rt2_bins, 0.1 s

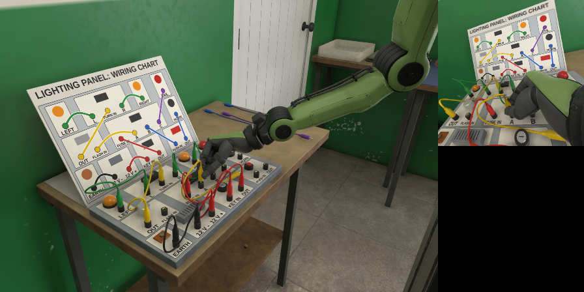R 504 -196 883, 56 50 -66, 67 -75 0, 0, tips 15 37 125, 16 57 127, 7 45 63, -10 44 55. Camera 487 516 1332, -3 -88 -47, -100 3 1

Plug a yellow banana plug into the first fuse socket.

0 128 128 127 128 128 128 255 128 128 128 128 128 128 128 128 128 128 128 128
